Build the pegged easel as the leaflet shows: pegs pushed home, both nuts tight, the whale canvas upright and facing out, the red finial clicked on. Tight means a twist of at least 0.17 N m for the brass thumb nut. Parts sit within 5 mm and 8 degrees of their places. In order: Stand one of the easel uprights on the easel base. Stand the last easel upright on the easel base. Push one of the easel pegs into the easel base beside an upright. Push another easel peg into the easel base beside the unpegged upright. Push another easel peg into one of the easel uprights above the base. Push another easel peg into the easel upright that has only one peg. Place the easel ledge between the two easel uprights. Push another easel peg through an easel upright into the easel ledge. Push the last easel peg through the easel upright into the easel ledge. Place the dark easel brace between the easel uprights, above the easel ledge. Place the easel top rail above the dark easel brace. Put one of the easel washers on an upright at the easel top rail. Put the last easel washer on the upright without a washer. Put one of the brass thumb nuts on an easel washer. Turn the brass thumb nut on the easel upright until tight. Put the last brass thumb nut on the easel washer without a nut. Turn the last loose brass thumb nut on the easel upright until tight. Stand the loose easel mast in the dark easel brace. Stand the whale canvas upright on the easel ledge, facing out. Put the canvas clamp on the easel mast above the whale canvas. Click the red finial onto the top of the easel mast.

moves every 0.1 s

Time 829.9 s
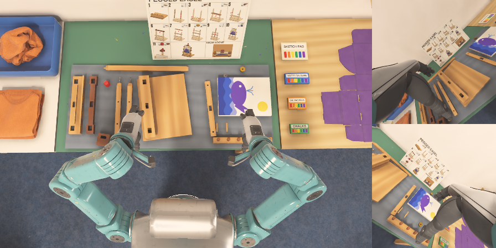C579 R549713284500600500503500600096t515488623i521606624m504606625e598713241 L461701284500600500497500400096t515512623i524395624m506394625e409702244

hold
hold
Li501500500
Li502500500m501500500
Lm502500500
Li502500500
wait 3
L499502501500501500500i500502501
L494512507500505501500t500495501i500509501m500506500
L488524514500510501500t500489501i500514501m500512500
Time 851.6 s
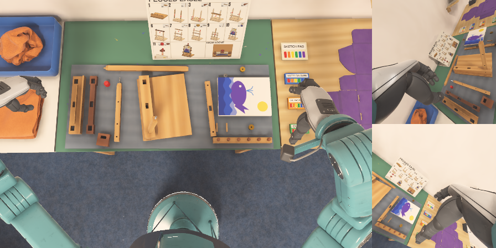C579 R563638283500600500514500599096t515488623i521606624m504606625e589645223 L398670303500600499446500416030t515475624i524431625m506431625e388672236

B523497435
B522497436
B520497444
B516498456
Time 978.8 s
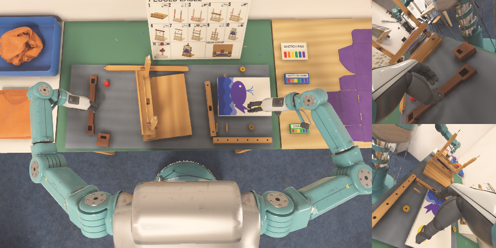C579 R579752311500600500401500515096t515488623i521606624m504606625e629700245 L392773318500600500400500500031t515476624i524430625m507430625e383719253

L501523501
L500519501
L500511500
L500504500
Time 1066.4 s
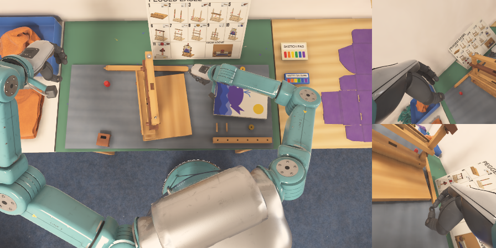C579 R512767350495600501418495558004t518532607i518560608m506544568e600711308 L414660318500600500495500400033t515477625i524430625m507429626e398657241

R485452473501482504500e509480505
R484452473501482505500i501496498m500500499e506482505
R484451472501482505500t500503499
R484452471501482504500m500500498
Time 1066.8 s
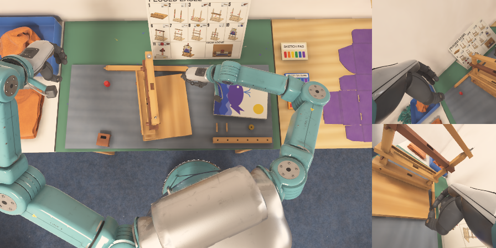C579 R505747339489599502407489535004t518532607i518560608m506544568e603703310 L414660318500600500495500400033t515477625i524430625m507429626e398657241

R483453471501483503500i501495498m500501498
R482454470501483503500m500501498
R482454469501482503500t500504498m500500498
R482455469501482503500
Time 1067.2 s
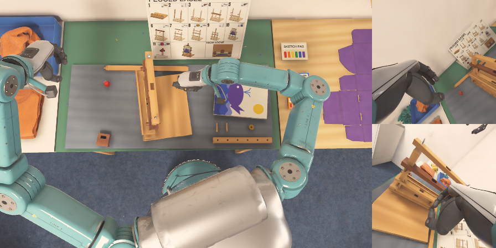C579 R497727326484599501402484510005t518532607i519559608m506544565e600698314 L414660318500600500495500400033t515477625i524430625m507429626e398657241

R480456468501483503500
R479458467502483503500
R478460466502483502500
R477461465502483502500e469482511
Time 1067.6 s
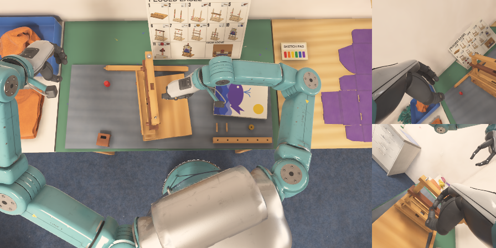C579 R489710312481598499403481485005t518532607i519559608m506544565e590692318 L414660318500600500495500400033t515477625i524430625m507429626e398657241

R474465464501483501500e464481511
R471470463502483501500
R472483468501486501500
R476493476501490501500
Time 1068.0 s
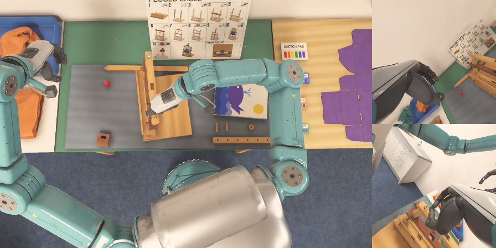C579 R477700298480598497409480464005t518532607i519559608m506544565e574686322 L414660318500600500495500400033t515477625i524430625m507429626e398657241

R486500487
hold
R499500500500500501500
hold
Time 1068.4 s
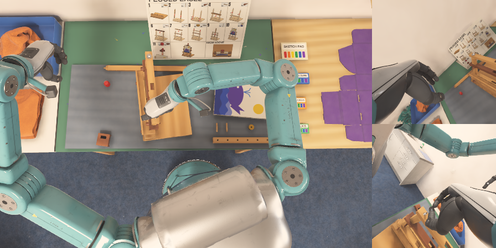C579 R475700296479598497410480462005t518532607i519559608m506544565e570686322 L414660318500600500495500400033t515477625i524430625m507429626e398657241

R500500500
R500503500
R499507501
R499510501
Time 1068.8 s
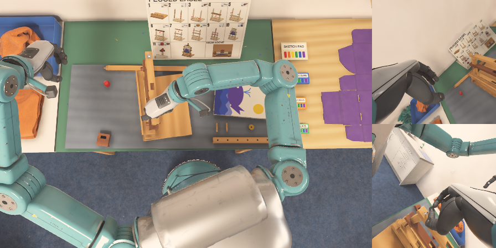C579 R474702296479598497410480462005t518532607i519559608m506544565e570686322 L414660318500600500495500400033t515477625i524430625m507429626e398657241

R498510501
R499508500500500499500
hold
R499502500
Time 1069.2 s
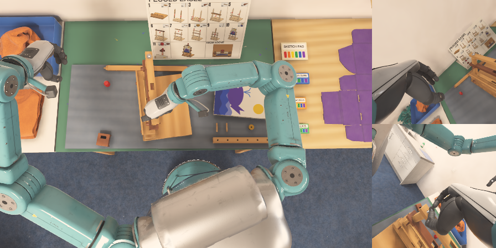C579 R474704296480598497410480462005t518532607i519559608m506544565e570688322 L414660318500600500495500400033t515477625i524430625m507429626e398657241

R499503500
R499506500
R499507500
R498507500
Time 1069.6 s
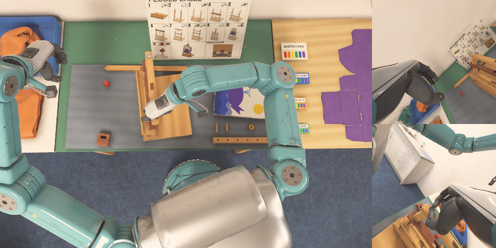C579 R473707296480598497410480462005t518532607i519559608m506544565e570689322 L414660318500600500495500400033t515477625i524430625m507429626e398657241

R498507500
R499506500
hold
R500501500
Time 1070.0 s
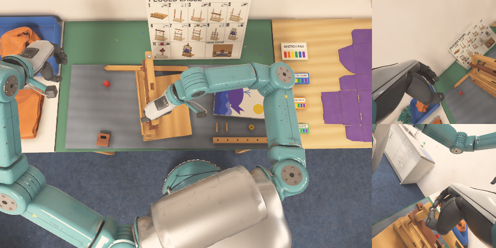C579 R473709296480598497410480462005t518532607i519559608m506544565e570691322 L414660318500600500495500400033t515477625i524430625m507429626e398657241

hold
hold
hold
Rt500503498i501497498
Rt500501499i500499499
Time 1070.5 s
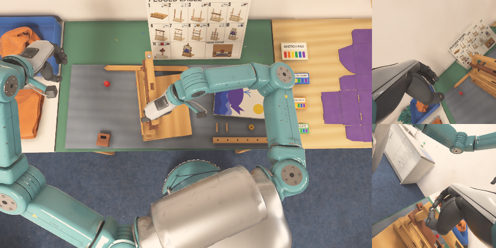C579 R473709296480598497410480462005t518532607i519559608m506544565e570691322 L414660318500600500495500400033t515477625i524430625m507429626e398657241

Rt500499500i500501500
Rt500498500i500501500
Rt500497500i500502500
Rt500497500i500503500
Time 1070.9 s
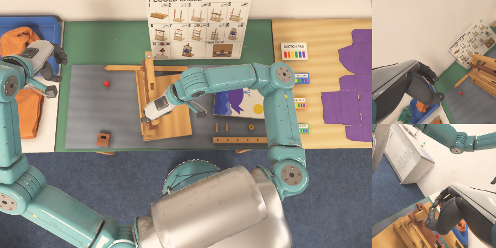C579 R473709296480598497410480462006t518531607i519560608m506544565e570691322 L414660318500600500495500400033t515477625i524430625m507429626e398657241

Rt500495500i499507500m500500502
Rt500498500m500499505
Ri499504500m500500506
Rm500500506
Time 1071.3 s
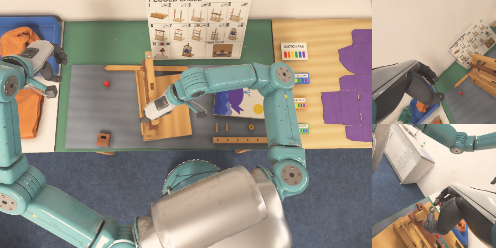C579 R473709296480598497410480462013t518527607i518567608m506543569e570691322 L414660318500600500495500400033t515477625i524430625m507429626e398657241

R500498500m500500505
R502488502
R507479506499501500500
R518483518499504499500
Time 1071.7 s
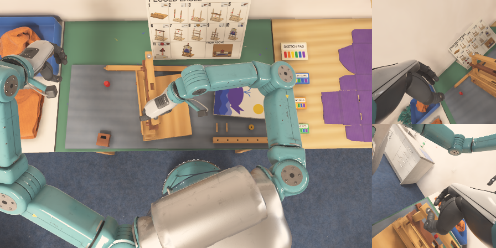C579 R474704297480598497410480462013t518527607i518567608m506543574e570688322 L414660318500600500495500400033t515477625i524430625m507429626e398657241

R529496531499506497500
R536510535499507497500e539502496
R539520533499507497500
R540526530499507497500
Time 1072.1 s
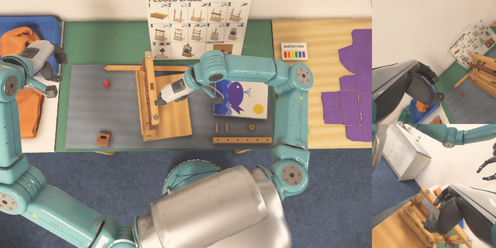C579 R488707310483598497406483471013t518527607i518567608m506543574e585689320 L414660318500600500495500400033t515477625i524430625m507429626e398657241

R541528529499506497500
R540530528500506497500
R539531527500506497500
R539531527500506497500
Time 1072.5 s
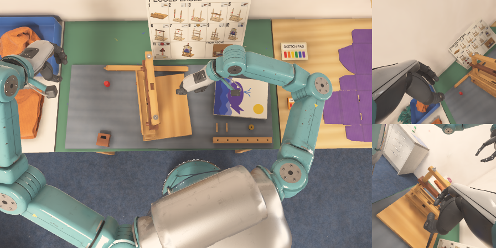C579 R505719322486599498403486480013t518527607i518567608m506543574e601694314 L414660318500600500495500400033t515477625i524430625m507429626e398657241

R539531528500505497500
R539532528500505497500e525501484
R538532527500505497500
R538532528500505497500
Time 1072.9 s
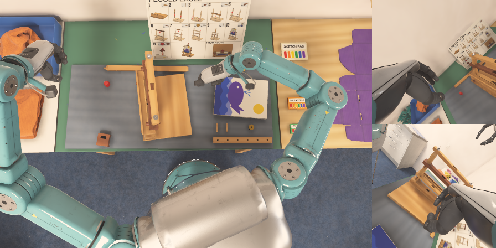C579 R521732333490599499401490487013t518527607i518567608m506543574e612695307 L414660318500600500495500400033t515477625i524430625m507429626e398657241

R538533528500504497500
R537533528500504497500
R536532528500504497500
R537532529500503497500
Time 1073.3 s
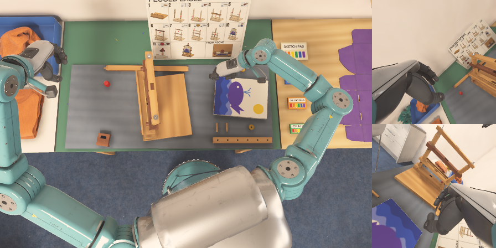C579 R537746345493600498400493493013t518527607i518567608m506543574e617698303 L414660318500600500495500400033t515477625i524430625m507429626e398657241

R537532529501503497500
R536533529501503497500
R535533529501503497500
R535533530501502497500e489508506
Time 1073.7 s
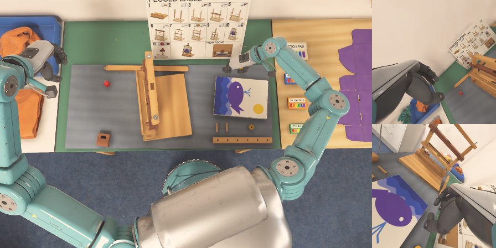C579 R551758356496600499400496497013t518527607i518567608m506543574e615702302 L414660318500600500495500400033t515477625i524430625m507429626e398657241

R534532530501502497500
R530527526
R523521520
R513512512
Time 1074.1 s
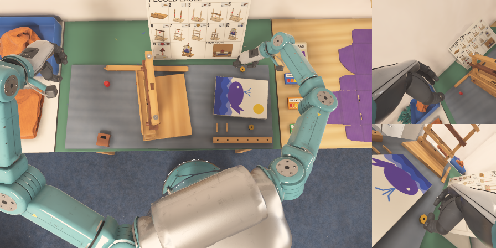C579 R565771368499600499400499499013t518527607i518567608m506543574e608706306 L414660318500600500495500400033t515477625i524430625m507429626e398657241

hold
hold
R500499500500501499500
R500500500
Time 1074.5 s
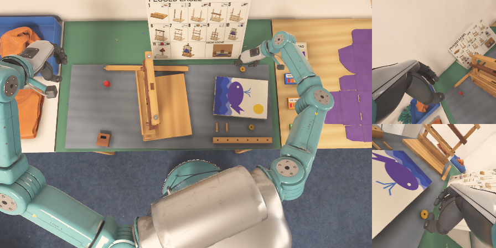C579 R567772369500600500400500499013t518527607i518567608m506543574e607706307 L414660318500600500495500400033t515477625i524430625m507429626e398657241

hold
hold
Rt500499501i500501502m500500501
Rt500494508i499508510m499501512
Rt500480516i501523517m498513534
